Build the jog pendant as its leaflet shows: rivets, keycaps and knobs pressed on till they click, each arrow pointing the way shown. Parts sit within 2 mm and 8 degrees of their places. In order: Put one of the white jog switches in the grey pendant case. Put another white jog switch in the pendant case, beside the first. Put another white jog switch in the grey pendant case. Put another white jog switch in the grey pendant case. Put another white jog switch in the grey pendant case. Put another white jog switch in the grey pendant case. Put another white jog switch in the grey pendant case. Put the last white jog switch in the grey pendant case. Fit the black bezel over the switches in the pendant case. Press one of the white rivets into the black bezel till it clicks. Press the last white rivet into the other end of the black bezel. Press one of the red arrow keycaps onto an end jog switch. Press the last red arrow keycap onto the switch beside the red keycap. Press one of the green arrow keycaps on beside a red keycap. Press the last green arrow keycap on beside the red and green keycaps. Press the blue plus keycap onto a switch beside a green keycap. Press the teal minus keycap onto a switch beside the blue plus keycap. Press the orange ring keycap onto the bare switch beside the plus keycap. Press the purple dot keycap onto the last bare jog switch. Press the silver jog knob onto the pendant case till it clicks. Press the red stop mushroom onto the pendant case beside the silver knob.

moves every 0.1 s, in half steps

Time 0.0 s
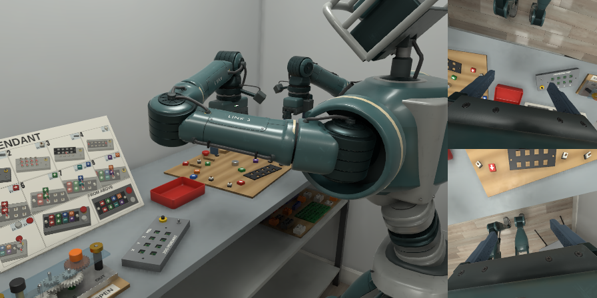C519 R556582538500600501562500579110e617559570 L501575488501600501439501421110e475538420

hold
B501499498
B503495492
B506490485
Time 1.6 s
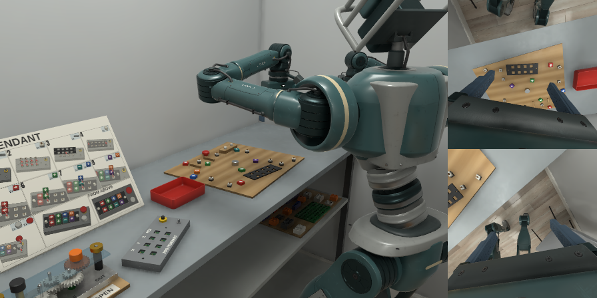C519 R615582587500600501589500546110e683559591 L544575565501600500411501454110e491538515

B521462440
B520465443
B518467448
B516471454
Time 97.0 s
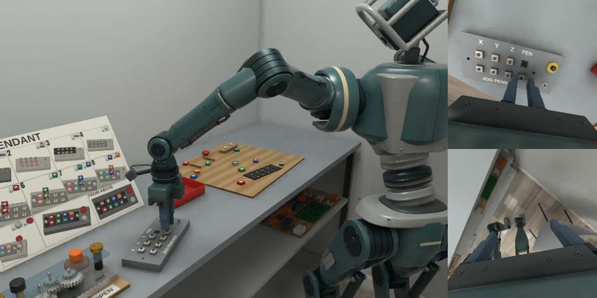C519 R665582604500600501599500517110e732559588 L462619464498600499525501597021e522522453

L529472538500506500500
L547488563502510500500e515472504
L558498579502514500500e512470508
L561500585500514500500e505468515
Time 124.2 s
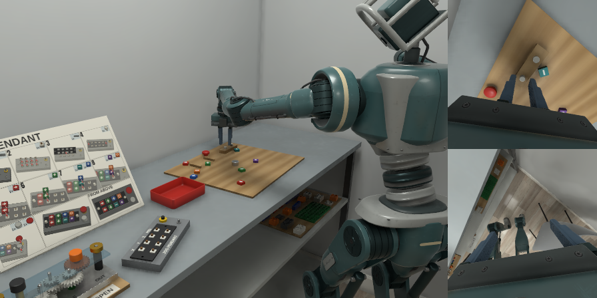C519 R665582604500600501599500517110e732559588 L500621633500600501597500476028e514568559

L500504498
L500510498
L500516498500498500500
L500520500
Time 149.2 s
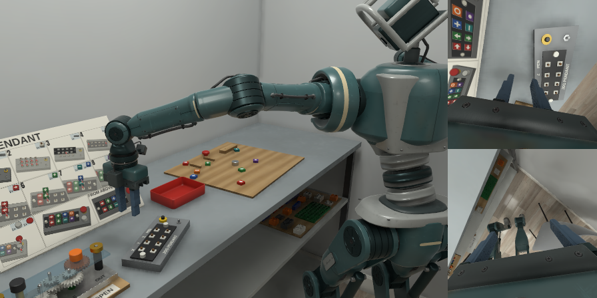C519 R665582604500600501599500517110e732559588 L438611465500600500585500448036e510536461

L507500507500496500500
L517500517500492500500
L537500538500482500500
L555500560500472500500
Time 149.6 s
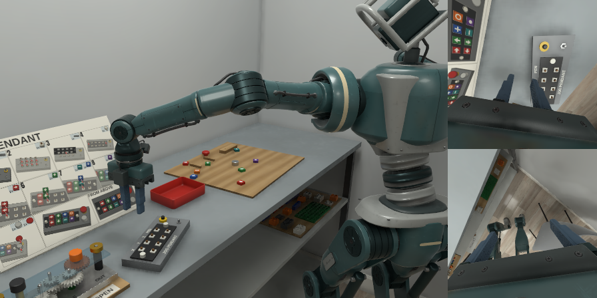C519 R665582604500600501599500517110e732559588 L441611469499600500589500454036e512533459

L567500574500466500500
L572500577500464500500e523462490
L572500579502464500500
L572500579502464500500
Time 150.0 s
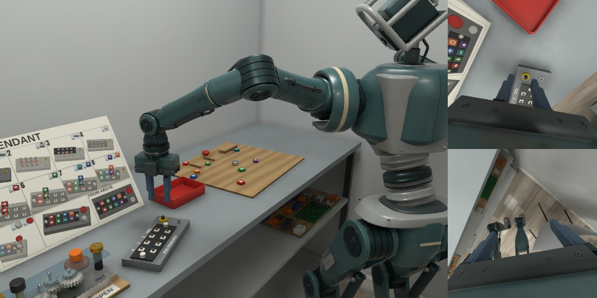C519 R665582604500600501599500517110e732559588 L456611485499600500597501478036e517524457

L572500579500464498500
L572500579500462498500
L572500579502462500500
L574500579502462500500e497478517
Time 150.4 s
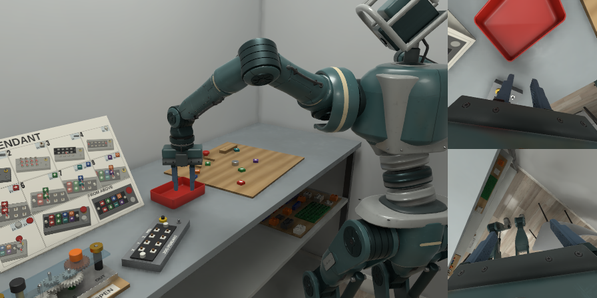C519 R665582604500600501599500517110e731559588 L469611500499600500600501501036e518516460

L572500579500464500500
L570500579500464500500
L572500579500462498500
L570500577502462500500
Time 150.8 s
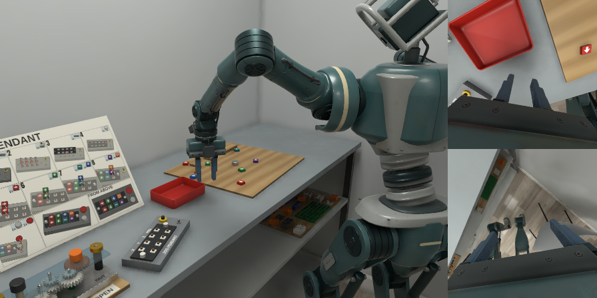C519 R665582604500600501599500517110e732559588 L486611520499600500595501531036e515512466

L570500577502462500500
L570502579500462500500e466514538
L570508579500464500500
L568520578500464500500
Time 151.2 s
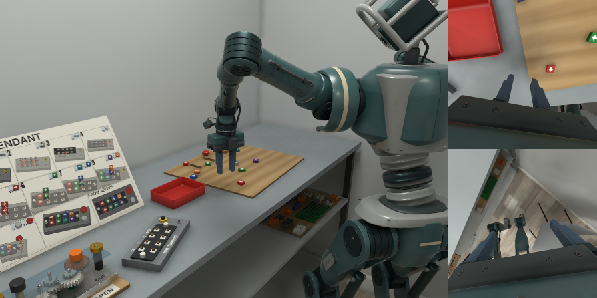C519 R665582604500600501599500517110e732559588 L499612535499600500585501552036e508515475

L563536570500466500500
L553548558502472500500
L532546535502482500500
L515536516
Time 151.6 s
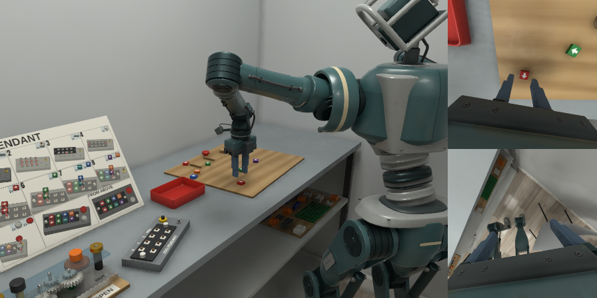C519 R665582604500600501599500517110e732559588 L512620548499600501572500569036e498527486

L503524504
L500512502
L500504500
hold
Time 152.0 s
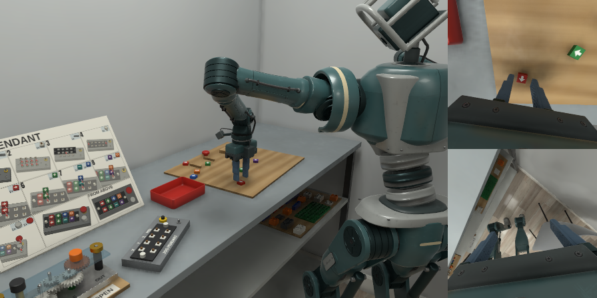C519 R665582604500600501599500517110e732559588 L513624549499600501571500570036e497529488

hold
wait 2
L500504498
L500508498
L500516498
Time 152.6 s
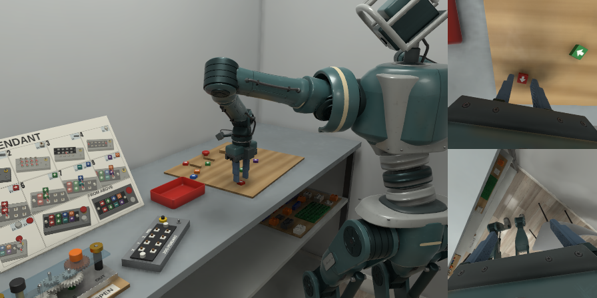C519 R665582604500600501599500517110e732559588 L513625549499600501571500570036e497529488

L500520500
L500516500
L500508500
hold
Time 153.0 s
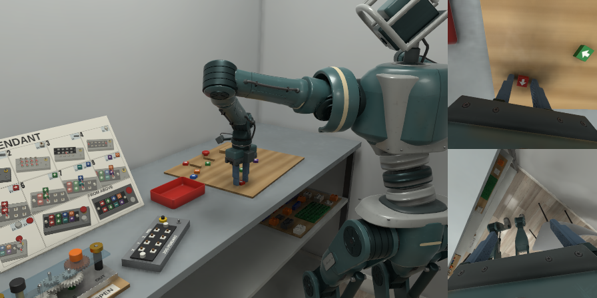C519 R665582604500600501599500517110e732559588 L513628549499600501571500570036e496531489

hold
L500500500500500500465
hold
hold
hold
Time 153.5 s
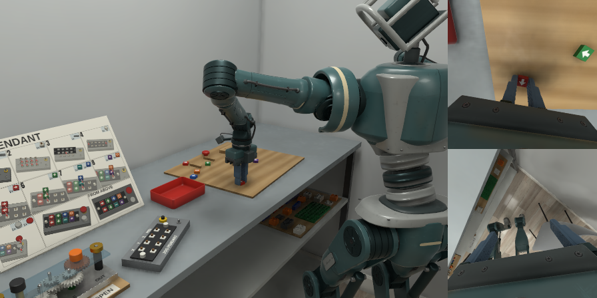C519 R665582604500600501599500517110e732559588 L513628549499600501571500570021e496531489

hold
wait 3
L500490500
L500476500
L497454492500502500500
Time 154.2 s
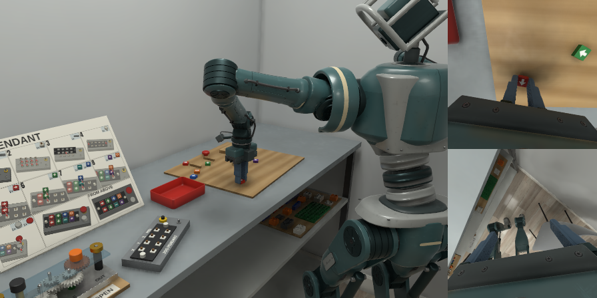C519 R665582604500600501599500517110e732559588 L513626549499600501571500570020e497529488

L489438482500506500500
L476446455500512500500
L464468429500518500500e551434445
L455488412500524498500e555442442
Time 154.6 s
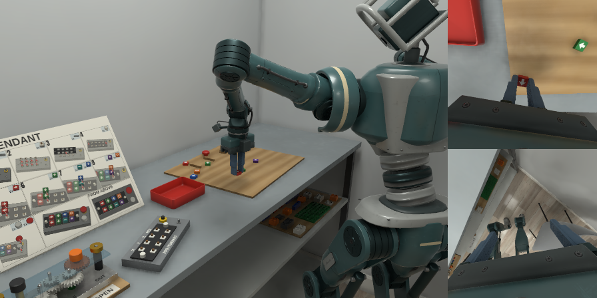C519 R665582604500600501599500517110e732559588 L508616540499600501577500564020e505517479

L452496407500526498500e554454448
L451500405500526500500e553462452
L449500405500526500500e547476455
L449500405498528500500e543486456
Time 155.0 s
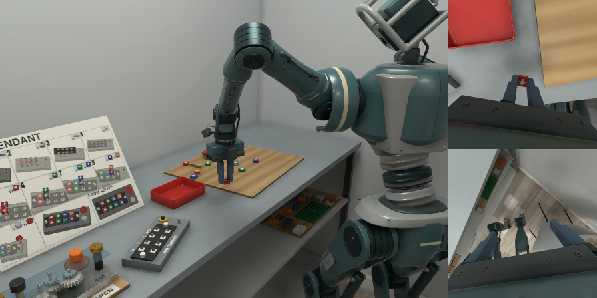C519 R665582604500600501599500517110e732559588 L497615520499600501587500549020e516509468

L449500405498528500500e539496457
L451502405500528500500e537504457
L449500405500526500500e533512458
L449500405498526500500e530518460
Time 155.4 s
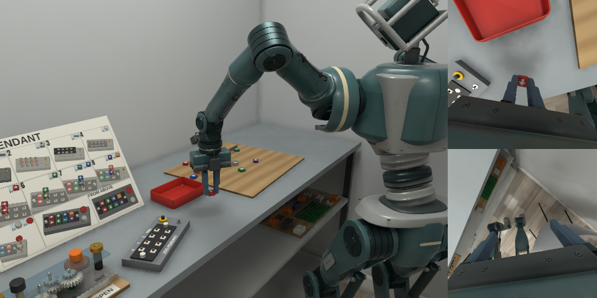C519 R665582604500600501599500517110e732559588 L488615502500600501594500533020e524509459

L449500405498528500500
L450500407500528500500
L447500406500528500500
L449502405500528500500
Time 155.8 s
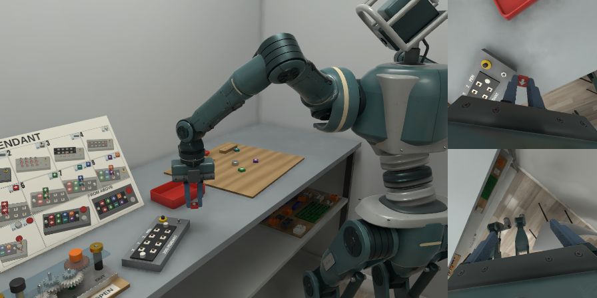C519 R665582604500600501599500517110e732559588 L476615479500600501599500512020e529515451

L449500405498528500500
L449500403498526502500
L448500407498526502500e499548480
L447500406500528500500e493552485
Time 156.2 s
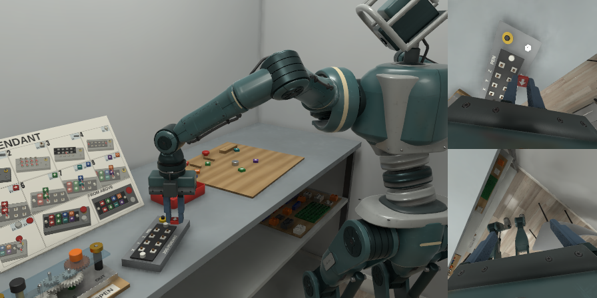C519 R665582604500600501599500517110e732559588 L467615461499600500600501495020e530524446

L450502409500526500500
L459504426498522502500
L471508446498516502500
L483516470498510500500
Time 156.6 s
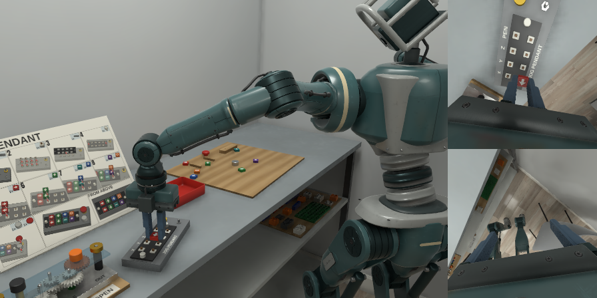C519 R665582604500600501599500517110e732559588 L457616442499600500597501477020e527533446

L492520489
L498516498
L500508500
L500504500
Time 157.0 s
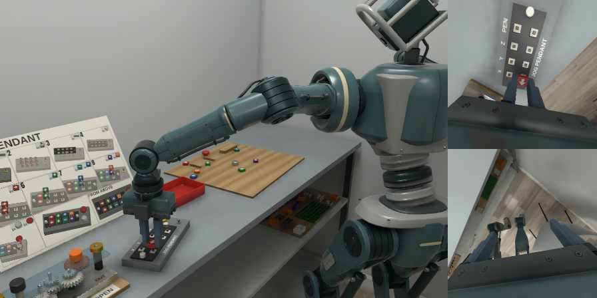C519 R665582604500600501599500517110e732559588 L456619441499600500597500475020e525535446

hold
hold
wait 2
L500504502
L500510502
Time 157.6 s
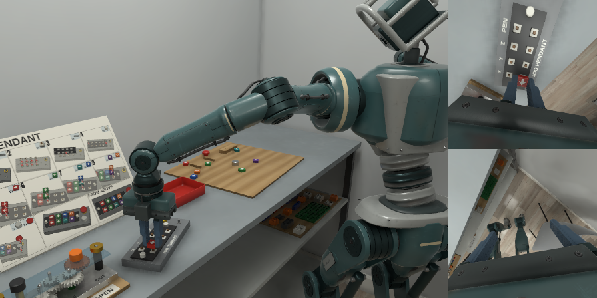C519 R665582604500600501599500517110e732559588 L456620441499600500597501475020e525535446

L500510500
L500508500
L500510500
L500514500
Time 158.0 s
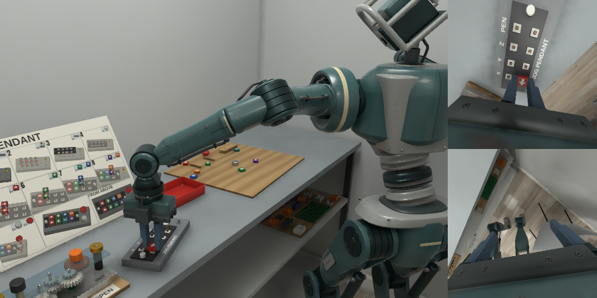C519 R665582604500600501599500517110e732559588 L456622441499600500597501475020e525536446

L500512500
hold
hold
L500504502500500500515
L500502502502500500507
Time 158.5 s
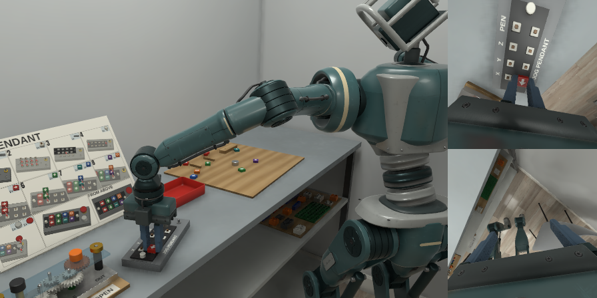C519 R665582604500600501599500517110e732559588 L456623441499600500597501475024e525537446

L500500500
L500498498500500500500
hold
hold
hold
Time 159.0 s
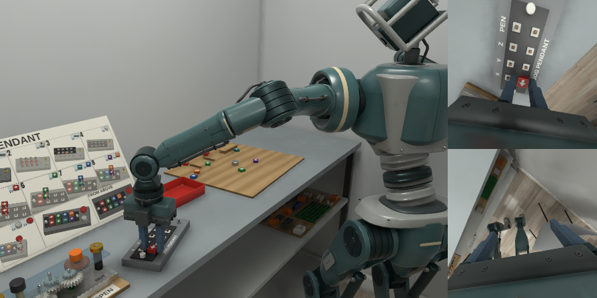C519 R665582604500600501599500517110e732559588 L456623441500600500597500475027e525537446

hold
L500488500
L500478502
L501470508500498500500
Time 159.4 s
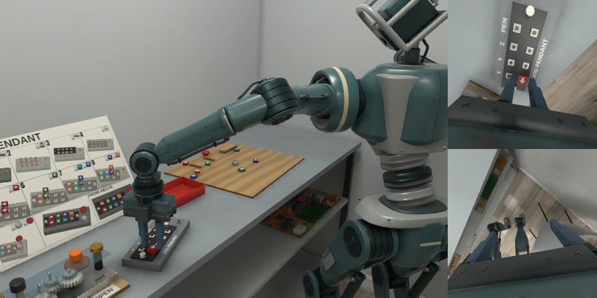C519 R665582604500600501599500517110e732559588 L456621441499600500597500475027e525536446

L501472520500494500508
L502482548500484500500
L503494579500474500500
L505500601500468498500e483472521
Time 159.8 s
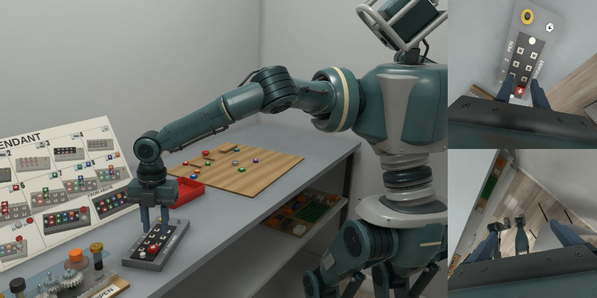C519 R665582604500600501599500517110e732559588 L457617453499600500599501489035e525530448

L504500609500466498500e478474526
L505500611500464500500e476476528
L505500611500464500500
L505500613500464500500
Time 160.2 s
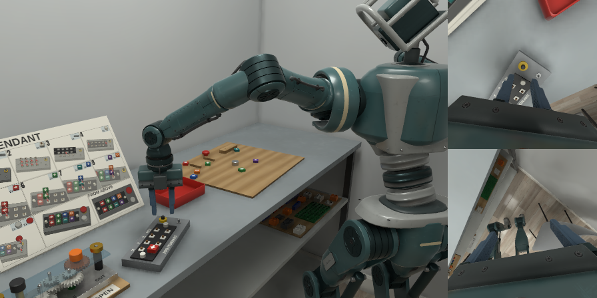C519 R665582604500600501599500517110e732559588 L457617474500600500599500511035e519525454

L505500613500464500500
L505500611500464500500
L503500611502464500500
L503500611502464500500e465504545
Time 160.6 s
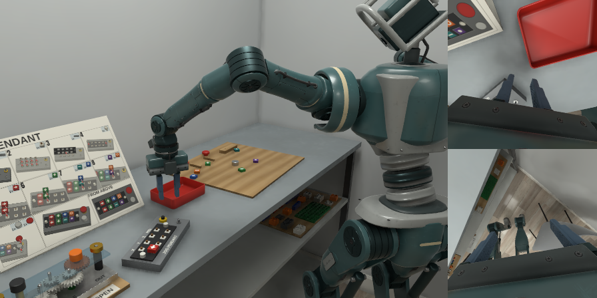C519 R665582604500600501599500517110e732559588 L458617501500600500592500540035e512521464

L505500611500464500500e463512545
L504500609500464500500
L502500609500464500500
L502500609500464502500
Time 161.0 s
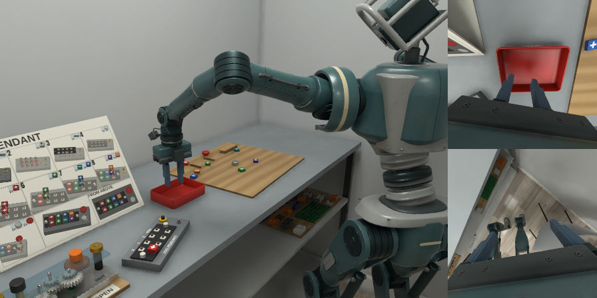C519 R665582604500600501599500517110e732559588 L459616525500600500578500562035e504524475

L503500611500464502500
L503500611500464500500
L503500611500464500500
L503500613500464502500
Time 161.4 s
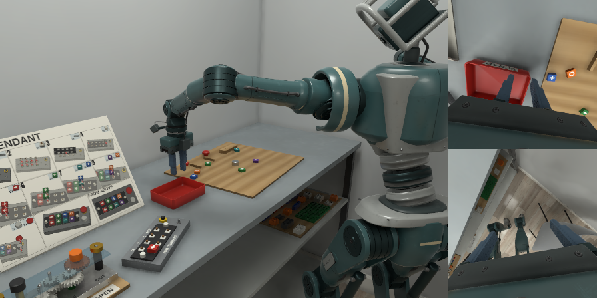C519 R665582604500600501599500517110e732559588 L459616546500600500562500579035e497533487

L503500611500464502500
L503500613500464502500
L503500613500466502500
L503500615500466502500
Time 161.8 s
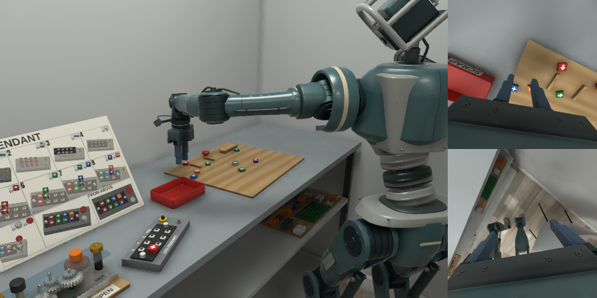C519 R665582604500600501599500517110e732559588 L460617572499600500537500593035e492551502

L503500611500466502500
L503510603500468502500e516554603
L503524589500472502500e520536594
L500532559500482502500e517522564
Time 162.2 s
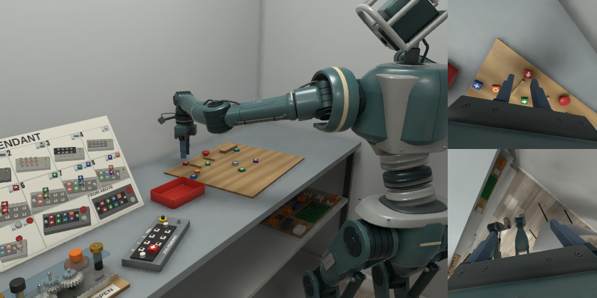C519 R665582604500600501599500517110e732559588 L461619591499600500517500599035e495564524

L499534529500492502500
L497524507
L500514500
L500506500502500500500
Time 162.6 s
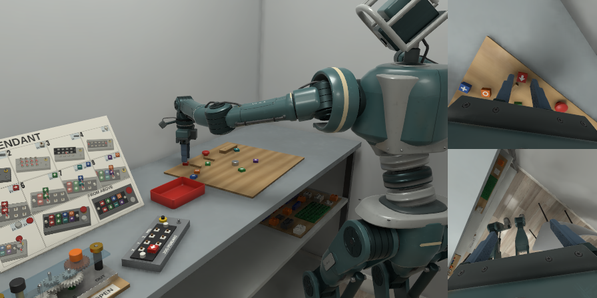C519 R665582604500600501599500517110e732559588 L461624594499600500513500599035e497566528

hold
hold
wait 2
L498500498
L498504498
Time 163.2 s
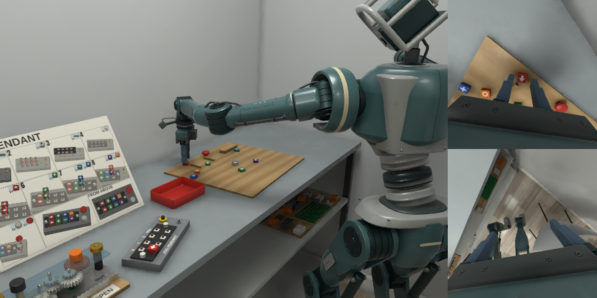C519 R665582604500600501599500517110e732559588 L461625594499600500513500599035e497566528

L500510498
L500516500
L500514500
L500508500
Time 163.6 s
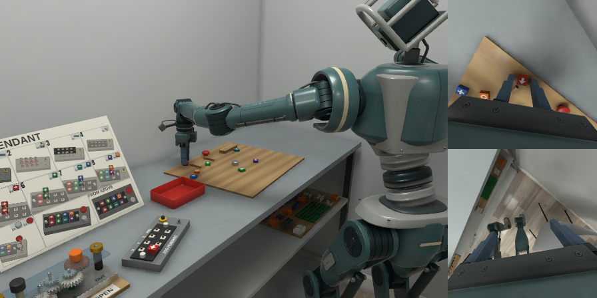C519 R665582604500600501599500517110e732559588 L461627594499600500513500599035e497567528

L500502500
hold
L500500500500498500465
hold
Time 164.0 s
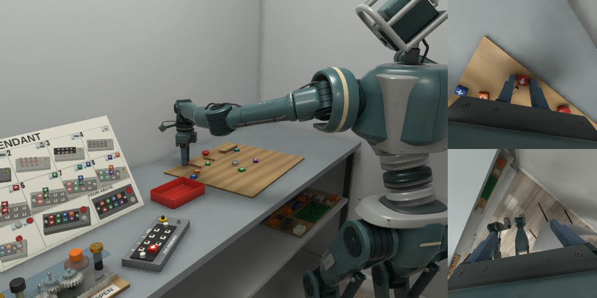C519 R665582604500600501599500517110e732559588 L461627594499600500512500599027e497567528

hold
hold
hold
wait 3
L500490500
